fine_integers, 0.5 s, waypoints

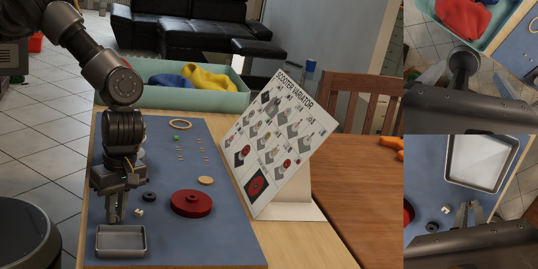R 170 -784 32, 0 0 -100, -99 -13 0, 15. L 386 -28 324, 0 0 -100, 0 -100 0, 110. Base. Camera -190 -1580 623, 52 75 -40, 85 -52 13
16994,-78419,3188,-23607,20726,17,1541,38574,-2837,32443,-31392,5,23,11000,0,0,0

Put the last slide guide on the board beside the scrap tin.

17010,-78487,2895,-23616,20722,8,1297,38575,-2821,32444,-31394,4,23,11000,-1,2,-1
